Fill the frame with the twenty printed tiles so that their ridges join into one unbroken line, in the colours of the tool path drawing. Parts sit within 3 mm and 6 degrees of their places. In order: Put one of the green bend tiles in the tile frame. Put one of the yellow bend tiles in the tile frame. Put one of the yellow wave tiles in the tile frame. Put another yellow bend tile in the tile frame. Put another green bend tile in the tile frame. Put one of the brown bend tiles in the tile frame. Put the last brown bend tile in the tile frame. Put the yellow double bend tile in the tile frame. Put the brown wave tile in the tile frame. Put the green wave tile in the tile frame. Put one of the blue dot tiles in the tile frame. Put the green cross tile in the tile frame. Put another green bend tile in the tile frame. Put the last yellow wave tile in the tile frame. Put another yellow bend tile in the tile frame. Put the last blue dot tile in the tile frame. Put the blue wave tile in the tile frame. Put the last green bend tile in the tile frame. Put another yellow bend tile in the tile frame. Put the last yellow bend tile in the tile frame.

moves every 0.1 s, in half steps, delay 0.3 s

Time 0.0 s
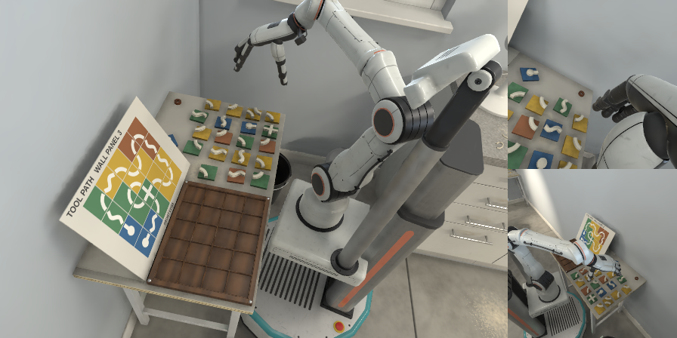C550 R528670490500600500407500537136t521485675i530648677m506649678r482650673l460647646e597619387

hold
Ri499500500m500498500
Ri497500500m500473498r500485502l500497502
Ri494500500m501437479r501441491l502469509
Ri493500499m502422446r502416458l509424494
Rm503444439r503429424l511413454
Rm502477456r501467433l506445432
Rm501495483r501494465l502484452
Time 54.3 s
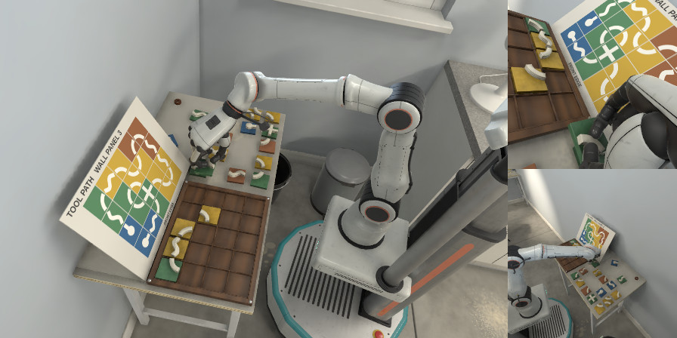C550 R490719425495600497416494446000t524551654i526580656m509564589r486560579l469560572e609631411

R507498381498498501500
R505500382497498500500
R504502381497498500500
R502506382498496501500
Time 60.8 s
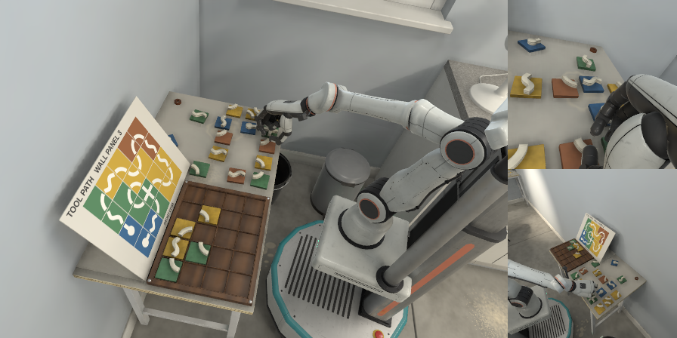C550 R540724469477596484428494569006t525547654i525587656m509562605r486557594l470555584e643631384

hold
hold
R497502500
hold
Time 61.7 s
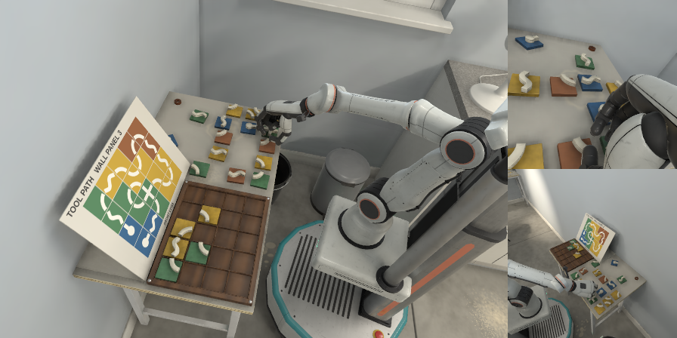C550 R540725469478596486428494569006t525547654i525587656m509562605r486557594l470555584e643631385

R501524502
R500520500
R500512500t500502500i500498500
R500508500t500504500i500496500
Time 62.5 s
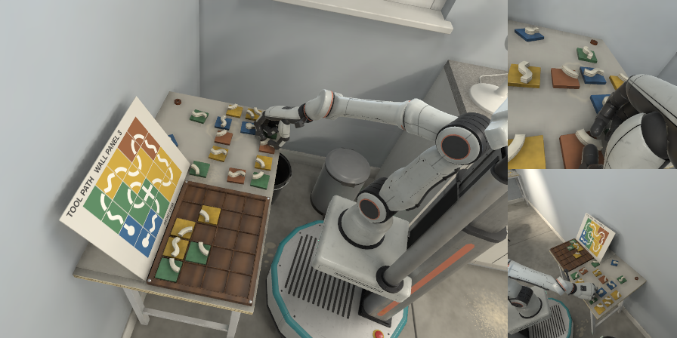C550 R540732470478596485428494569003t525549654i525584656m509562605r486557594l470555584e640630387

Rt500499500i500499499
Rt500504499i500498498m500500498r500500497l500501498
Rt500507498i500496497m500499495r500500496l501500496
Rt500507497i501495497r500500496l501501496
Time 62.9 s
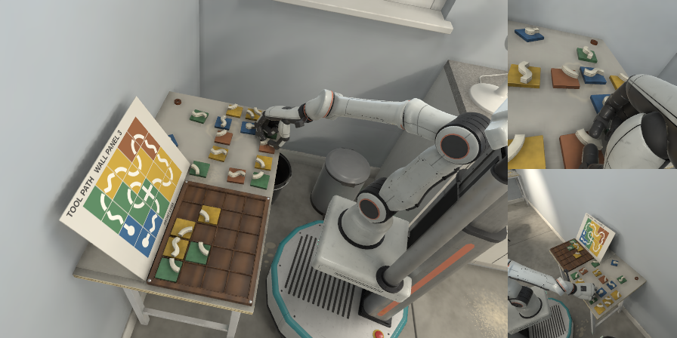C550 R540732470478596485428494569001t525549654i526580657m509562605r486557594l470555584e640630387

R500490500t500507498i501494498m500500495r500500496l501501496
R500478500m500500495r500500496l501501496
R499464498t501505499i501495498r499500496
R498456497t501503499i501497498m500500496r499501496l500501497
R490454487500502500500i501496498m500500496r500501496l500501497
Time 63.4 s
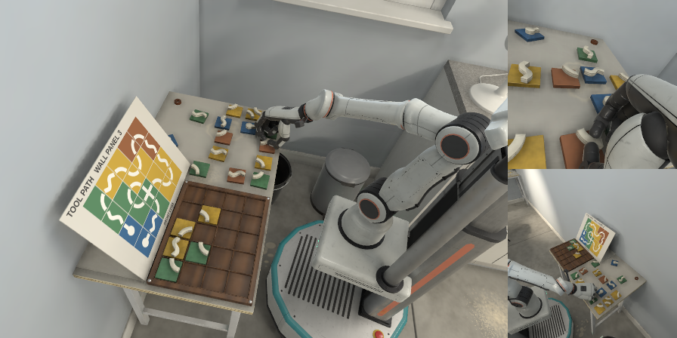C550 R540731470478596485428494570000t524551653i526580656m509561600r486557589l470556580e640630387

R482460473500504500500t501504498i501495498m500500496r500501496l500501497
R470472458500506500500t501505498m500501496r500501497l500501497
R461486447500508500500t501506497i501494497r499501497
R460496445500512500500m500502498r499502498
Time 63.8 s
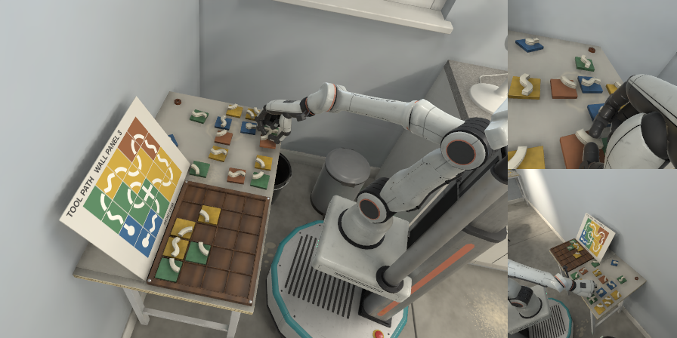C550 R539723468477596485429494570000t524551654i526581656m509562594r486557584l470558576e644631384

R464498450500512500500t501507497i501493497m500502498l500501499
R464498450498514501500r500502499
R466498453498514501500
R469498453498516501500
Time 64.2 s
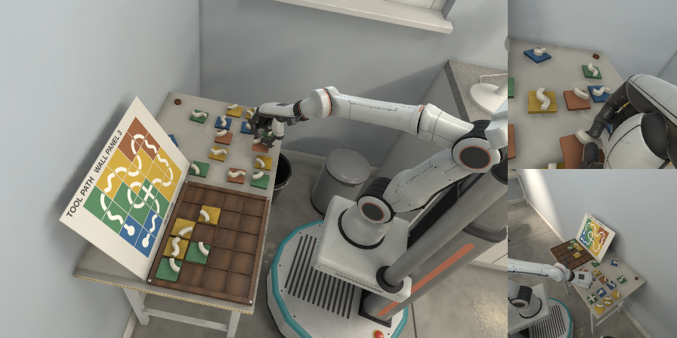C550 R531719458477596488434494575000t525552654i526580656m509563590r486559580l469559573e651632385

R466498450497518500500
R464498447497520500500
R460500445500524500500
R455498439500530500500
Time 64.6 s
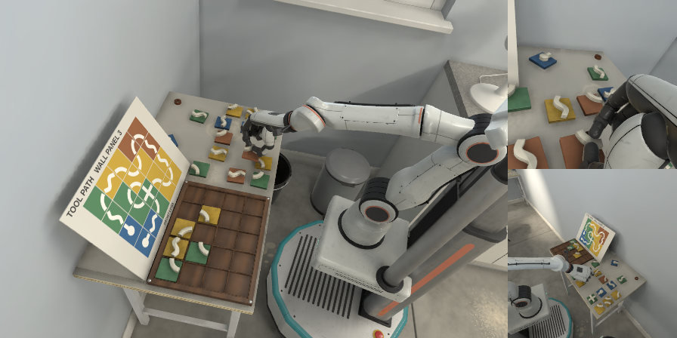C550 R524719448475596490443494582000t524552654i526580657m509564589r486560580l469560572e654632391

R451498434498534501500
R451500434498536501500
R454502434499538498500
R453502433498542497500
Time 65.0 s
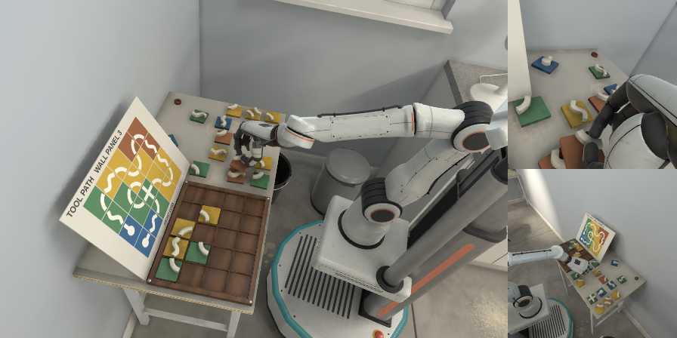C550 R515719435474596495459494591000t524552654i526580657m509564589r486560580l469560572e648630399

R451502434496544498500
R451504434497546500500
R453504433499550498500
R453504433498552497500
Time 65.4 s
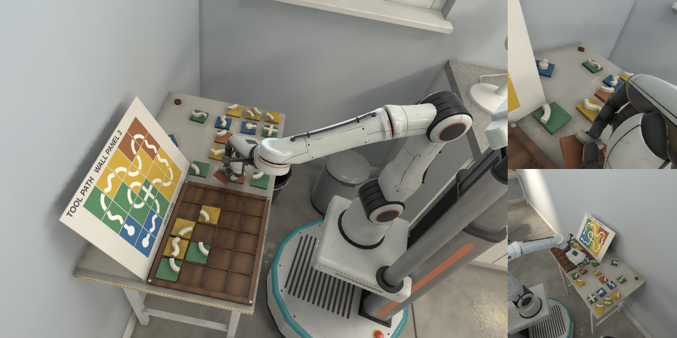C550 R504718421473596504489493599000t524552654i526580657m509564589r486560580l469560572e627628401

R454506437496552498500
R456510440497552500500
R458512442497554500500
R465516451497548500500
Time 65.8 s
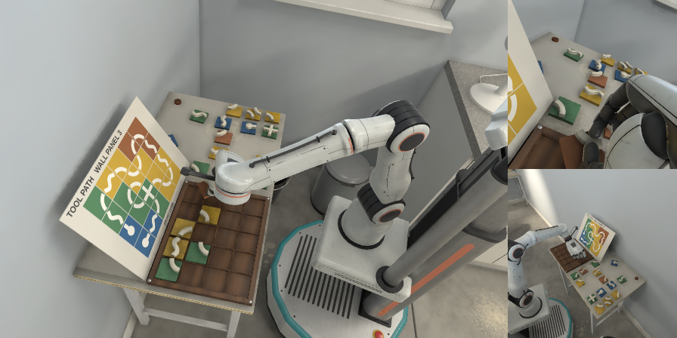C550 R493718406476596514527493596000t524552654i526580657m509564589r486560580l469560572e601633393

R471516459497540500500
R482514473497526500500
R491510489496514501500
R497504500
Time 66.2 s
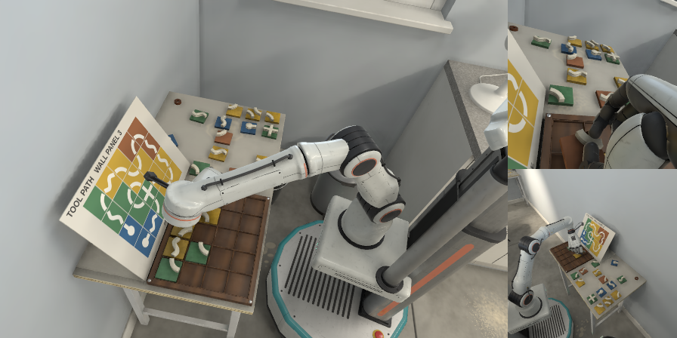C550 R484720394483596522562493578000t524552654i526580657m509564589r486560580l469560572e576647384

R500500503497500500500
hold
hold
hold
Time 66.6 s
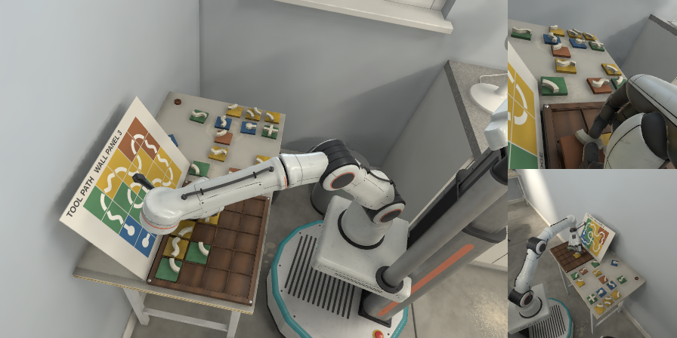C550 R482723390486596523572494569000t524552654i526580657m509564589r486560580l469560572e568655381

hold
R504496502
R504496502500502500500
R504496502
hold
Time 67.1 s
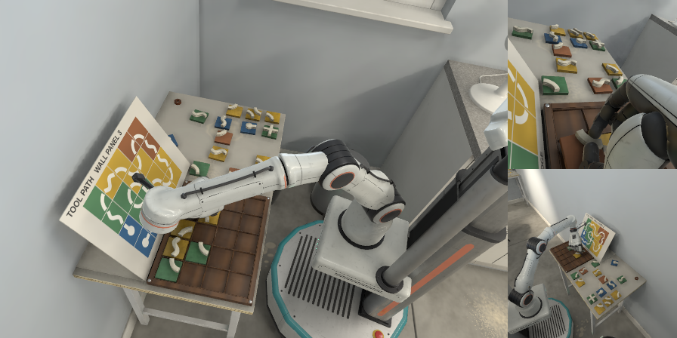C550 R482723390486596523572494569000t524552654i526580657m509564589r486560580l469560572e568655382

hold
R503504500501504504500t502507498r499501499
R503510500502508509500
R503514500501508507500
R503514500501504504500
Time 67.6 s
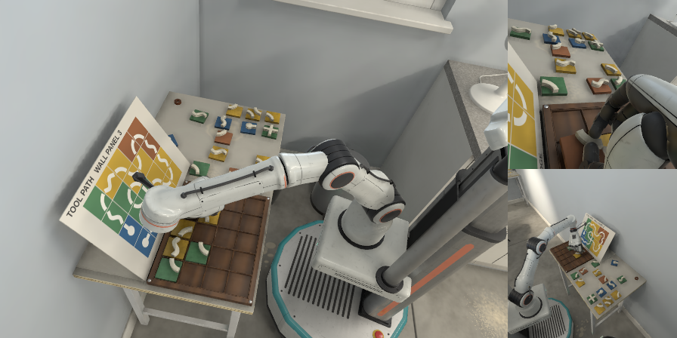C550 R482723390486596523572494569000t524552654i526580657m509564589r486560580l469560572e568655382

R503516500
R503512500
R501508502
R501506502t501505498i501495497
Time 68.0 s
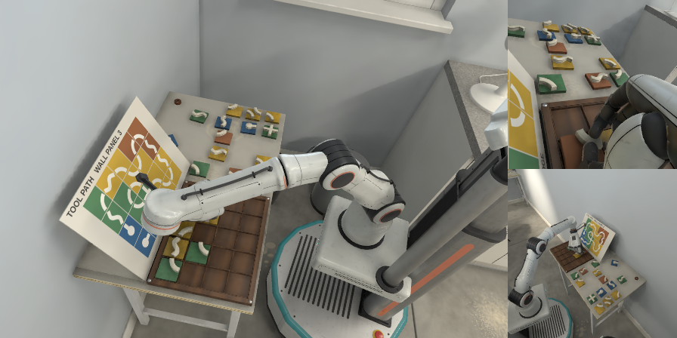C550 R482726390483595525576497565000t525552654i526580657m509564589r485561579l469560572e568654382

R504504505t500502499i500498499
R506504505t500499500i500500499
R506502505t500498500i500501500
Rt500498500i500502500
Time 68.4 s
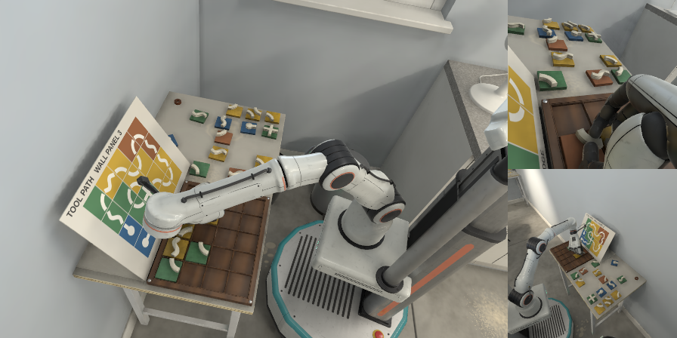C550 R482729390483595525576497565000t525552654i526581657m509564589r485561579l469560572e568655381

Rt501498500i500503500
Rt500496500i499504500
Rt500496500
Rt500496501
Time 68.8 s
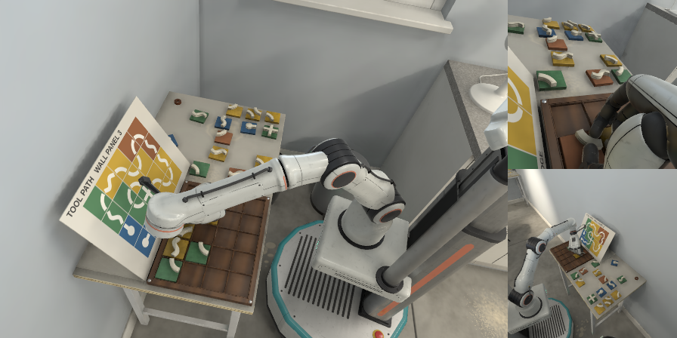C550 R483729391483595525576497565002t525550654i526582657m509564589r485561579l469560572e569654382

R501492502i500501500
R501484502t500497501
R503472510500498500500t500501500i500501500m500499504r500499502l500499502
R506464521499494498500m500499508r501495505l501496504
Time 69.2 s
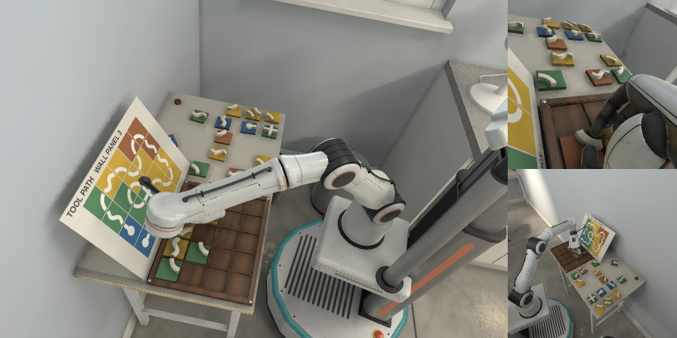C550 R483729391483595525576497565007t525546654i525585656m509564589r485561579l469560572e569654382

R509460544498484497500t499502500m500499508r500497509l500498506
R513464569496474495500m499500509r500499506l501498508
R517474593494466492500m499500503r500500504l501499507
R519484609494460489500m500500503r500500503l501499505
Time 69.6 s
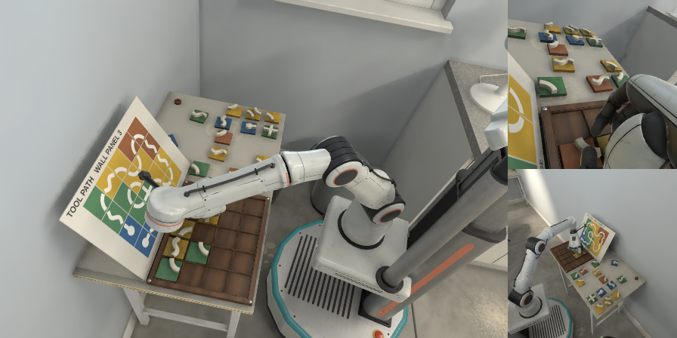C550 R483724393483596524574497567008t525545654i525586657m509563592r486559581l469558574e571652383

R521492618495456491500m500500503r500500503
R522494620497454490500r500500503l501500502
R523494618499456488500m500500503r500500503
R522496620499456488500m500500503r500500503
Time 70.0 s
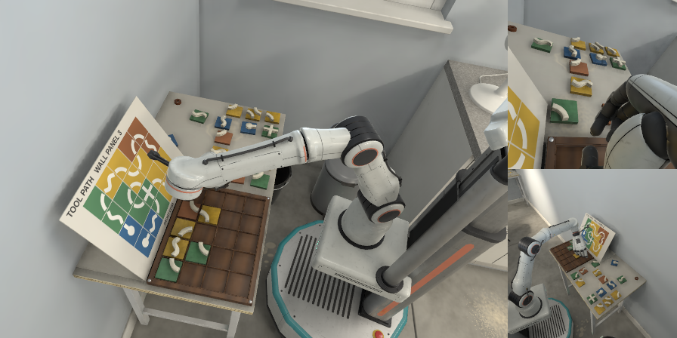C550 R486719412484597515555496583007t524546655i525587657m509563599r486557589l469556582e582641392

R519498619500456490500
R519500619503456490500m500499502
R521506618504456489500
R520512614505456491500
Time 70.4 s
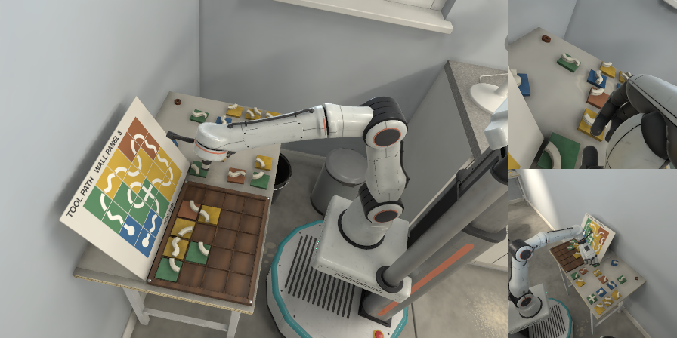C550 R491719437489599507523496597007t524546655i525587657m509563603r486557592l470556584e596634401

R516514596505462494500
R514516580505472496500
R509514551504482499500
R505510526504490499500
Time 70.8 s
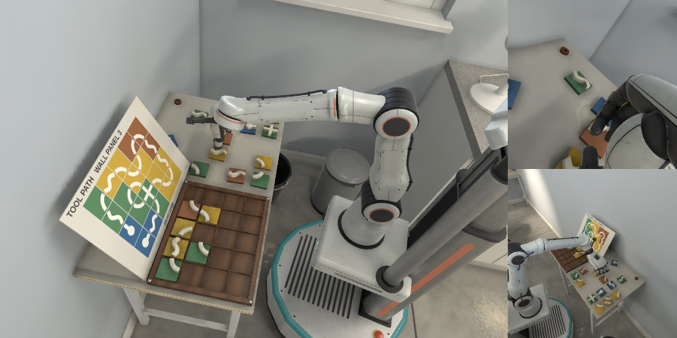C550 R495721462496600504488495599007t524546655i525587657m509562605r486557593l470556584e604631407

R502504509
hold
R501498502
hold
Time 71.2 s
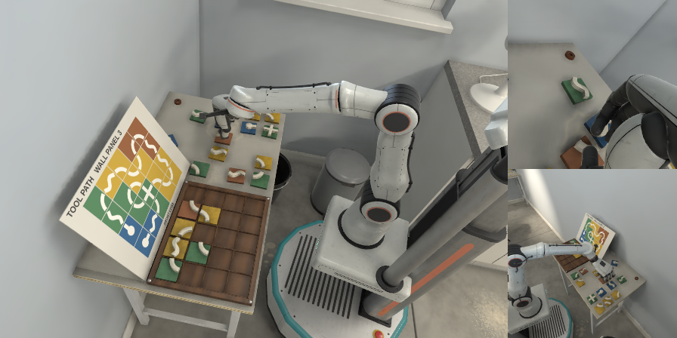C550 R497724474499600505472495596007t524546655i525587657m509562605r486557593l470556584e606631409

hold
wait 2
R500500497
hold
hold
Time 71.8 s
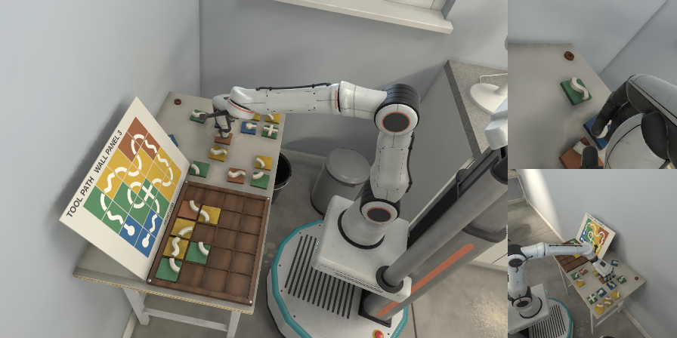C550 R497724475498600506472493596007t524546655i525587657m509562605r486557593l470556584e606631409

hold
R501506502
R501516502
R503522500
R503522500
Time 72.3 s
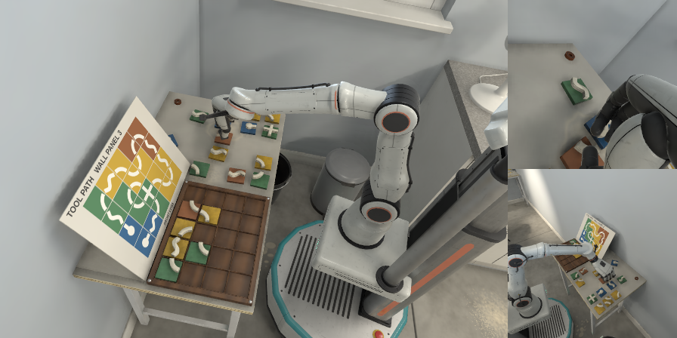C550 R497725475498600506472493596007t524546655i525587657m509562605r486557593l470556584e606631409

R503518500
R500514500t500503500i500497500
R500508500t500505500i500495500
hold
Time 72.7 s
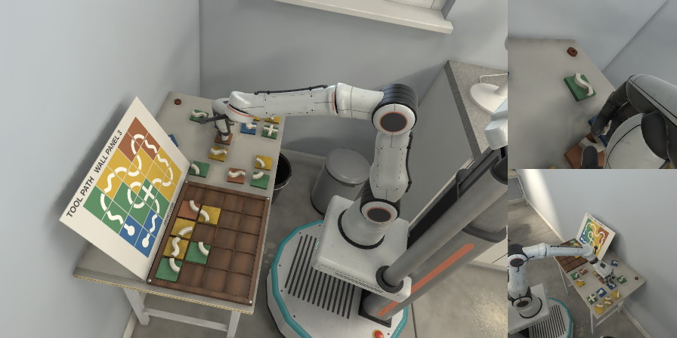C550 R497729475498600506472494596007t524546655i525587657m509562605r486557593l470556584e604632410

R503500500t500504500i501495500
Rt500497500i501495500
Rt500498500i500499500
Rt500502498i500498498m500500499r500500499l500500499
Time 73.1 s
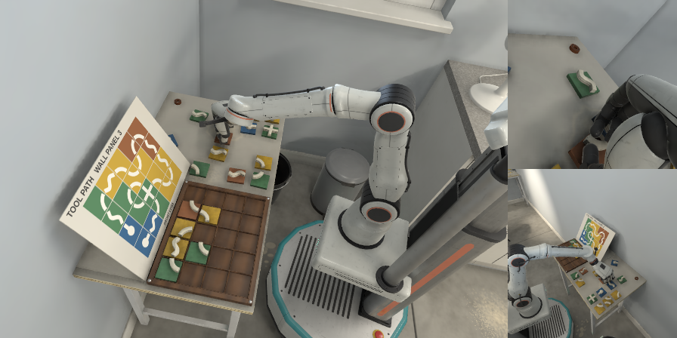C550 R497731475498600506472493596001t524550655i525583657m509561605r486557593l470556584e604632410

Rt501506498i501496497m500500495r500500496l500500496
Rt501507497i501494496l501501496
R502496499m500500495r500500496l501501496
R502488499t501506498i501493497m500500495r500500496l501501496
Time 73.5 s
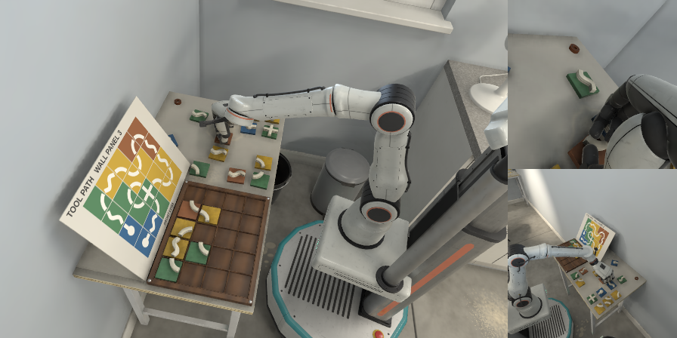C550 R497731475498600506472493596001t524549654i526581657m509561605r486557593l470556584e604632410

R503476500r500501496
R503462500498498501500m500500496r500501496l500501497
R500454497498496501500m500500496r500501496l500501497
R500454490500488500500
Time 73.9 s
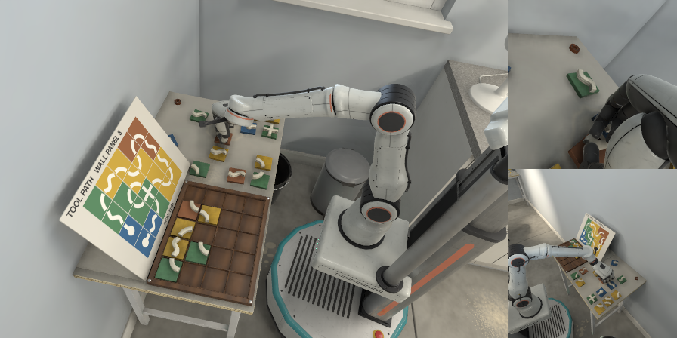C550 R497731475498600506472493596000t525551654i526580656m509562598r486557588l470557579e604632410

R499460483500476500500i501494497m500500496r500501496l500501497
R496470472500462500500
R495484464500452500500m500501497r499502498l500501498
R494494459498446501500
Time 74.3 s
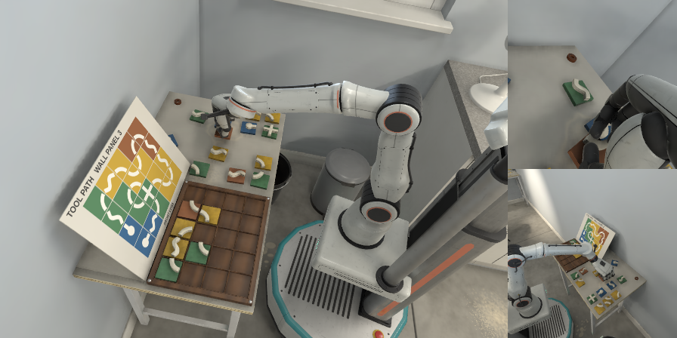C550 R497722474498600506468494595000t525551654i526580656m509562593r486558583l470558575e608631409

R494498456498442501500m500502498r499502499
R494498459498446501500
R493498462498452501500
R495498464497454502500
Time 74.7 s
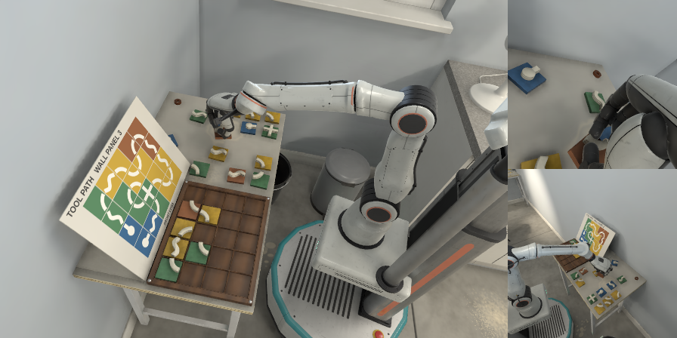C550 R495719466497600505438494578000t525551654i526580656m509563590r486559580l469559573e616629406

R496498465497454502500
R494496469497456502500
R494498466497456502500
R495498464497454502500
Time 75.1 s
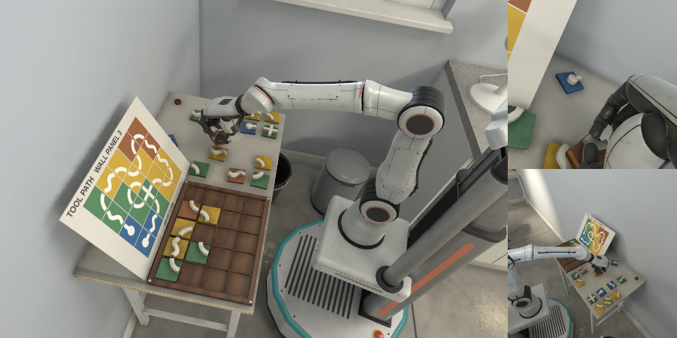C550 R493719458495600504413494549000t525551654i526580656m509564589r486560580l469559573e619628406

R493498462498452501500
R493498458497446500500
R493500455496442501500
R492498453496440501500
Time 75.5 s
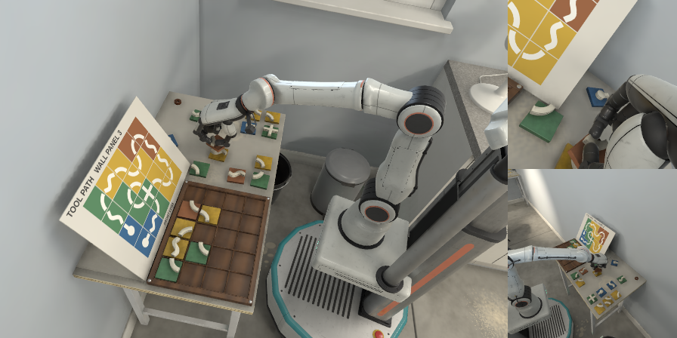C550 R492718450494600502402494517000t525551654i526580656m509564589r486560580l469559573e619628406

R492500453496442501500
R492500453497442500500
R493500452496440498500
R493500452496442498500
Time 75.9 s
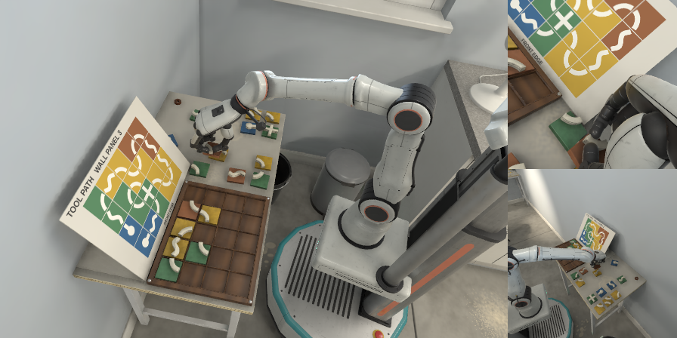C550 R489718441494600500404494474000t525551654i526580656m509564589r486560580l469559573e613630409

R495500454496442498500
R493500452496442498500
R492500451496440498500
R495500451498442497500
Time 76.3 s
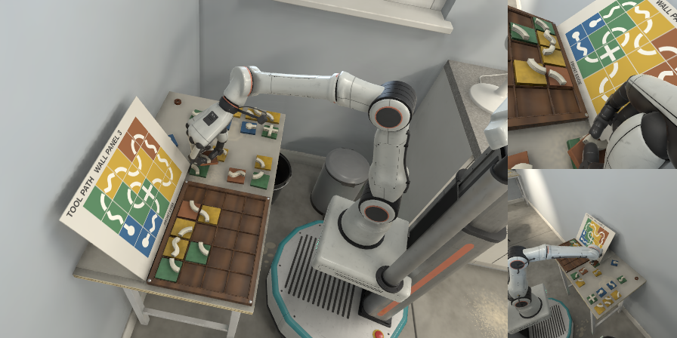C550 R487718430495600497424494435000t525551654i526580656m509564589r486560580l469559573e603632414

R498500451498440497500
R496502452498442497500
R495504451499442498500
R496510452499444498500
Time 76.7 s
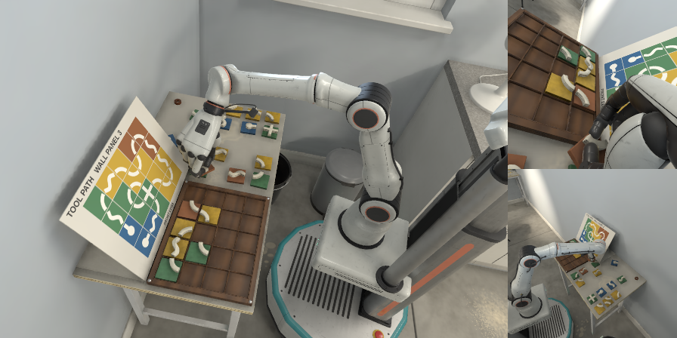C550 R486718420497600495460494409000t525551654i526580656m509564589r486560580l469559573e591638417

R496512455499446496500
R497514464499456496500
R499514473499468496500
R502510486500482497500
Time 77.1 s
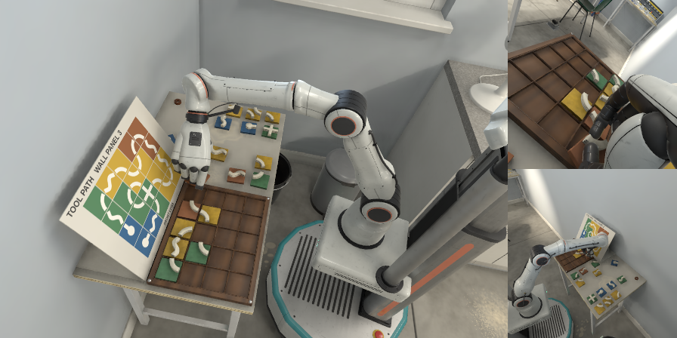C550 R484719409498600494503494400000t525551654i526580656m509564589r486560580l469559573e578645417

R501506494499492498500
R502502499499498498500t500507497r500501499
R503500500
hold
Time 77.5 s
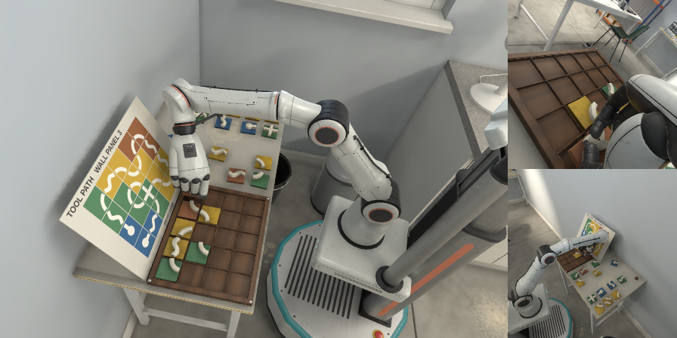C550 R484722403501600494528494404000t525551654i526580656m509564589r486560580l469559573e569652415

hold
hold
R503504500503502500500
R501510502504502499500
